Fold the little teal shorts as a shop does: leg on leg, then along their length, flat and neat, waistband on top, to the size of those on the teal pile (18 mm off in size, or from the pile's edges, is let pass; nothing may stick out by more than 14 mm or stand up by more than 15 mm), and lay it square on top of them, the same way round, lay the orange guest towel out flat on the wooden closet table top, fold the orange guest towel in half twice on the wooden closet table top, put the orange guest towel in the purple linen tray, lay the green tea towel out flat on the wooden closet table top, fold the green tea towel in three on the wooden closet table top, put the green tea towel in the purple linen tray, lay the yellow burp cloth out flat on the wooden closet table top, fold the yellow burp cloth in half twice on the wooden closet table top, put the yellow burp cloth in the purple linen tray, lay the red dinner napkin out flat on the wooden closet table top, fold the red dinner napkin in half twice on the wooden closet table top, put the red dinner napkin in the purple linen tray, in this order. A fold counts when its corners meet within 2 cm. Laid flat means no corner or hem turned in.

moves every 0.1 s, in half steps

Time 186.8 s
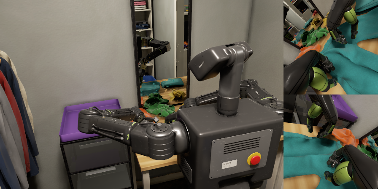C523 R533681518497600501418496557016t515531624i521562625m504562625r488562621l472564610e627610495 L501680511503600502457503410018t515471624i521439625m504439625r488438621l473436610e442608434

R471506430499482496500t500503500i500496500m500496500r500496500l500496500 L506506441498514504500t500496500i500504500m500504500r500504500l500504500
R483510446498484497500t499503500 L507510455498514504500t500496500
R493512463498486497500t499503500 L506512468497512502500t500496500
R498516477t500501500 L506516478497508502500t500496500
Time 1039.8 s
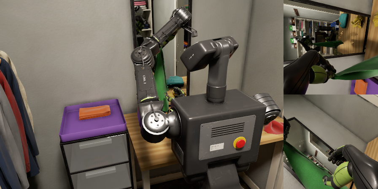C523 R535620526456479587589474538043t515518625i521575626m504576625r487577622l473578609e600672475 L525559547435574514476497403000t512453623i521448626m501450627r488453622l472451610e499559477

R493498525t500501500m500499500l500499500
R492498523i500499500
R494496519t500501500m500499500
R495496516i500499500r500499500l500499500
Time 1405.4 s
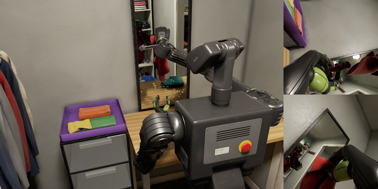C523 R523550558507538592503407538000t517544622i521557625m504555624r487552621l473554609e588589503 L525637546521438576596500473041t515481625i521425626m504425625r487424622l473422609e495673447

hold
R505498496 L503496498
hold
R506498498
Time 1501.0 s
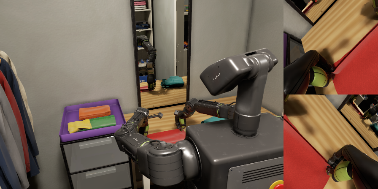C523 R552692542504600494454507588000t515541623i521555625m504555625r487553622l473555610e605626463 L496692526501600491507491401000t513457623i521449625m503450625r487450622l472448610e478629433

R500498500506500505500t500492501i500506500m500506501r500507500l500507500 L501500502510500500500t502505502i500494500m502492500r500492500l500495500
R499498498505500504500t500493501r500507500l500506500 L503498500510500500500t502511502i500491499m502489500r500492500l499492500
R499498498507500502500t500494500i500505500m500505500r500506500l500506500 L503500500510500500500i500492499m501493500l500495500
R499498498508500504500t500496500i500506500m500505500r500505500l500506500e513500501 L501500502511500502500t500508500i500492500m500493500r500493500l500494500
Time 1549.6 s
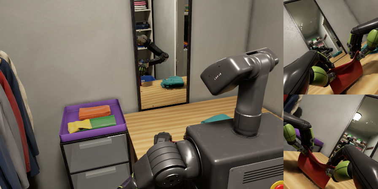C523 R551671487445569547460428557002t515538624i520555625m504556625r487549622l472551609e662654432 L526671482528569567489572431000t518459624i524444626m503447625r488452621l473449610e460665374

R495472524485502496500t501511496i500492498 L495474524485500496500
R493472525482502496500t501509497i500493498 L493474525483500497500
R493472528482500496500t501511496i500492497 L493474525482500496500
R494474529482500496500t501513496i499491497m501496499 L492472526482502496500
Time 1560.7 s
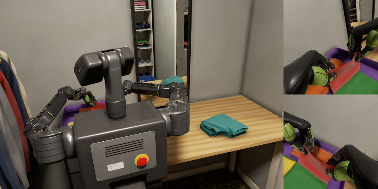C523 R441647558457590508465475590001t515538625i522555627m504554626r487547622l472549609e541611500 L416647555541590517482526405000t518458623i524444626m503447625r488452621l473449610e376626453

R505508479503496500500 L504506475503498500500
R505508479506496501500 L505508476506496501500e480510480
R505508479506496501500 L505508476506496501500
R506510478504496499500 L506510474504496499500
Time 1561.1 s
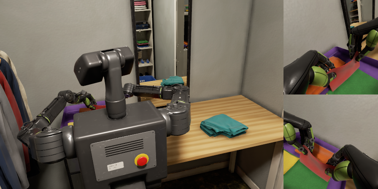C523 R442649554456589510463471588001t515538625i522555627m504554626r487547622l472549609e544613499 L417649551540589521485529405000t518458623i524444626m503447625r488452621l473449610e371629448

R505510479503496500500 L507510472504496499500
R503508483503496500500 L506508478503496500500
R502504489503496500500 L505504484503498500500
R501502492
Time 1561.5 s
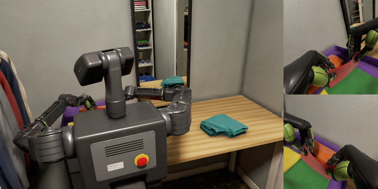C523 R443651551456589511460470587001t515538625i522555627m504554626r487547622l472549609e546615498 L418651547539589524487531406000t518458623i524444626m503447625r488452621l473449610e368632444

hold
hold
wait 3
R500496500
hold
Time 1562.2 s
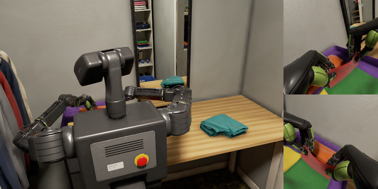C523 R443651551456589511460470587001t515538625i522555627m504554626r487547622l472549609e547615498 L418651547540589524487531406000t518458623i524444626m503447625r488452621l473449610e368632444

hold
hold
R501500494 L502500493500498500500
R502504489503498500500 L503502490
R504508485 L502508486503498500500
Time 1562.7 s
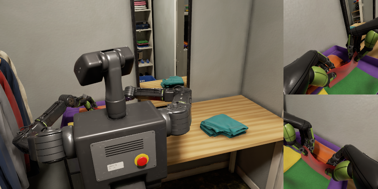C523 R443652550456589511460469586001t515538625i522555627m504554626r487547622l472549609e547616498 L419651546539589524487531406000t518458623i524444626m503447625r488452621l473449610e368632443

R505510484503498500500 L503510480504496502500
R504512482503498500500 L503512478504496502500
R503512483504496502500 L505512479503498500500
R502512486 L504514482503498500500
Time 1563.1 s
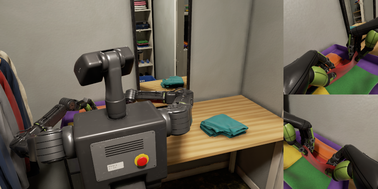C523 R443655547455588512458467584001t515538625i522555627m504554626r487547622l472549609e549619497 L419654543538588527489533406000t518458623i524444626m503447625r488452621l473449610e366635439

R505514486503498500500 L504512485503498500500
R503512488504498499500e506504498 L504510485503498500500
R503512488503498500500 L504510485503498500500
R503512488503498500500 L502512486503498500500
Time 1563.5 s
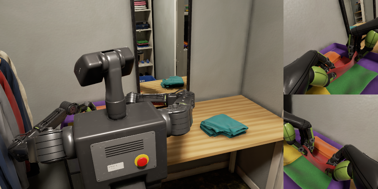C523 R444658545454588514457465583001t516538625i522555627m504554626r487547622l472549609e550620496 L420657540537588529491535407000t518458623i524444626m503447625r488452621l473449610e365638436

R503512488503498500500 L502512486504498499500
R503514488503498500500 L502514486
R502514489 L505514486503500500500e496504491
R502514489503500500500 L503514488
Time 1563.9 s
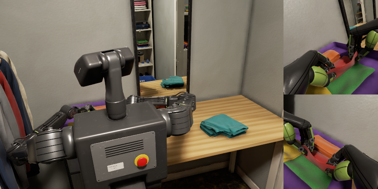C523 R444661543454588515456463582001t516538625i522555627m504554626r487547622l472549609e552623495 L420661537537587532492537408000t518458623i524444626m503447625r488452621l473449610e364640433

R502514489 L502512489503500500500
R503514490503500500500 L503514490
R503514490 L504512492
R502510493 L504508495501500502500
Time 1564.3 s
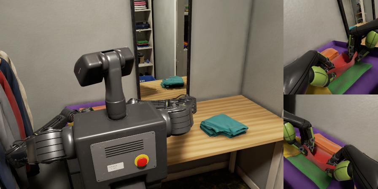C523 R445665541454587516456462581001t516538625i522555627m504555626r487547622l472549609e552627494 L421664536537587533491538408000t518458623i524444626m503447625r488452621l473449610e364642431

R502508496 L502506496
R502504496 L502506496
R500502497
L500500497
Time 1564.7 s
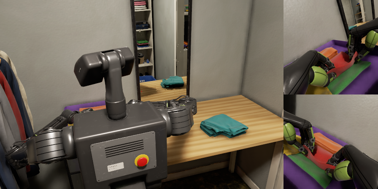C523 R445666541454587516456462581001t516538625i522555627m504555626r487547622l472549609e552628494 L421665535536587533491539408000t518458623i524444626m503447625r488452621l473449610e364643431

hold
hold
R500498497498500501500t500510497i499493497 L500498497497500500500t501471485i496519492m501507496r500502499
R502498496496500501500t500505498i499497498m500499499r500505500l499505500 L499500496496500498500t499484493i496511495m501502498r500497500l499495500
R504498495493500498500t500499499i499502499m500503499r500507500l500509500 L500500493493500498500t497500499i496502498m501497500r500493500l499493500
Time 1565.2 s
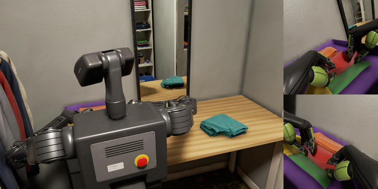C523 R445666540453587515456463582002t516538625i521555626m504555626r487548621l472550609e552627494 L421666535537587532491537408000t519459624i526444626m503446625r488451621l473448610e364642431

R504500495490500497500t499497499i500503499m500504499r501507499l500512501 L500500493492500499500t496508501i496498500m501493501r500490500l499490500
R502500493489500498500t499494500i500506499m501506500r500511500l500508500 L500500493489500498500t497510501i498495500m500493501r500491499l499492500
R502498493489500498500t499493500i500506499l500506499 L499500491489500498500t498511501i499493500m500493500r500490500l500494500
R504496492490500497500t500494500i500506500m500505500r499509501l501506499 L500498490489500498500t499506500m500495500l501494500
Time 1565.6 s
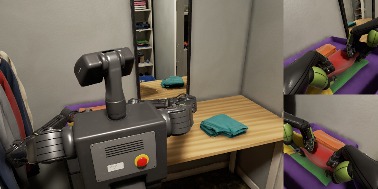C523 R445667539455589508456470585013t515533624i521561625m504561626r488560621l472561609e552625495 L420666534538589525492530405015t515468624i521439625m504438625r488440621l472438610e363641432

R505498489490500497500t500495500i500505501m500505500r500506500l500507500 L500498490489500498500t500504500i500495500m500496500r500494501l501494500
R505498489489500498500t500495500i500505501m500505500r500506500l500506500 L502498489490500497500t501503500i500495500m500496500r500495501l500494500
R506498488489500498500t500495500i500505500m500505500r500505500l500505500 L501498487490500497500t501505500i500495500m500495500r500494500l500494500
R506496488490500497500t500494500i500505500m500505500r500505500l500505500 L501496487489500498500t500505500i500495500m500495500r500495500l500495500
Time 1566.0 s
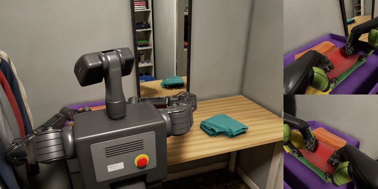C523 R446667537456590501456478587025t515527624i521567626m504567625r487568621l472569609e553622495 L420667531540590518493523403025t515473624i521433625m504433625r488432622l472430610e363639432

R503496488490500497500i500504500m500504500r500504500l500504500e498482504 L502496489490500500500t500505500i500496500m500495500r500495500l500496500
R503496490492500499500t500496500i500504500m500504500r500504500l500504500 L502498489492500499500t500504500i500496500l500497500
R503496490492500499500 L502496489493500498500m500498500
R503498490493500498500 L500496490493500498500
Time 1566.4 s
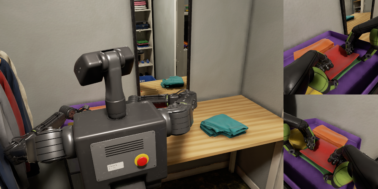C523 R447667535458591495455484588035t514522624i521572626m504572625r487573621l472574609e553620496 L421666529541590512493516402035t515478624i521428625m504428625r488428622l473426610e363638433

R501494492494500499500l500501500 L501494492494500499500
R501490492 L502490493
R501486494t501499500m500501500r500501500l500501500 L502486493t500501500m500499500r500499500l500499500
R501476494503500500500 L502474496503500500500
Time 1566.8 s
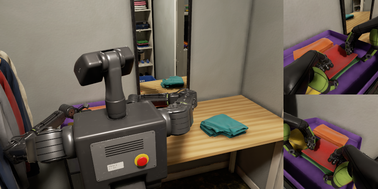C523 R447665534458591493455487588036t515521624i521573626m504572625r487573621l473575609e553618496 L421665528541591510493514401036t515479624i521427625m504428625r488427622l473425610e362637433

R502468496506500501500t500498500i500502500m500502500r500502500l500501500 L500464497504500502500t500502500i500499500m500498500r500498500l500498500
R502464496506500501500r500501500l500501500 L500460497506500501500
R504464495506500501500t500497500i500503500m500502500r500502500l500503500 L501462494506500501500t500502500i500497500m500498500r500497500l500497500
R505462494507500502500t500498500l500502500 L498462494507500502500t500502500
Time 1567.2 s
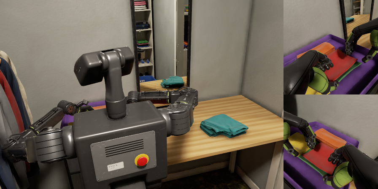C523 R448657533458590497455482588041t515519624i521575626m504575625r487575622l473577609e555616496 L421656527541590513493518402041t515481624i521425625m504425625r488425622l473423610e361634433

R508462494508500501500t500497500i500502500m500503500r500503500l500503500 L494462492508500501500t500503500i500497500m500497500r500497500l500497500
R511464495508500501500 L492464489508500501500
R512464493508500501500t500497500i500503500m500503500r500503500l500503500e515482497 L489464485508500501500t500503500i500497500m500497500r500497500l500497499
R516462491508498501500i500502500 L487464485508500501500
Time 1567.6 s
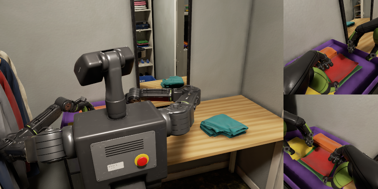C523 R450651533457590502456477587046t515517624i521577626m504578626r487578622l473580609e557613495 L419650526539590518493523403046t515483624i521423625m504423625r488422622l473420609e359633431

R519462491507500502500t500498500i500502500m500502500r500502500l500502500 L485466486508500501500t500502500m500498500l500498500
R518468494506500501500 L486470488
R512478496506500501500i500501500 L490478490503500500500
R506488498503500500500 L494488495503500500500
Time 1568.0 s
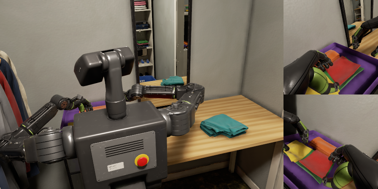C523 R453644532456589506456472585049t515515624i521579626m504579626r487580621l473582609e561611494 L416644524539589522493527404049t515485624i521421625m504421625r488421622l473418609e356631428

L498494497
R500498497
hold
R504496495t500498500i500502500m500502500r500502500l500502500 L502498496t500502500i500498500m500498500r500498500l500498500
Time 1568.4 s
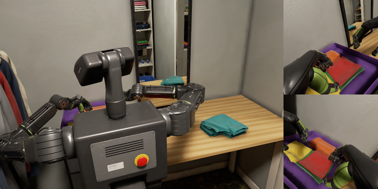C523 R453644532456589506456472585049t515515624i521579626m504579626r487580621l473582609e562611494 L416644524539589523493528404049t515485624i521421625m504421625r488421622l473418609e356631427

R515492489502500499500 L510492490500500503500
R527484483504502495500t500495500i500505500m500505500r500505500l500505500 L521486482502498506500t500505500i500495500m500495500r500495500l500496500
R540478473507504492500l500503500 L536478471504496509500l500497500
R550474466507504490500t500495500i500505500m500505500r500505500l500504500 L544474463504496512500t501505500i500495500m500496500r500495500l500496500
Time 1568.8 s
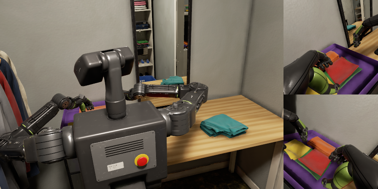C523 R459641529458591509456471585058t515511624i521583626m504584626r487584622l472586609e566609491 L420641520535590525493529404058t514489624i521417625m504416625r488416622l473414609e356630428

R554472465509504489500t500495500i500504500m500504500r500504500l500504500 L544472463502494513500t501505500i500495500m500496500r500495500l500496499
R552472467509504489500t501495500i500505500m500504500r500505500l500504499 L541474465503494515500t500505500i500495500m500495500r500495500l500496499e509482526
R548476470507504490500t501494500i500505500m500505500r500505500l500504499 L538476467503494515500t500506500i500495500m500494500r500495500l500496499
R542478472507504490500t500495500i500505500m500505500r500505500l500504498 L535476470502494513500t500505500i500496500m500495500r500496500l499495498
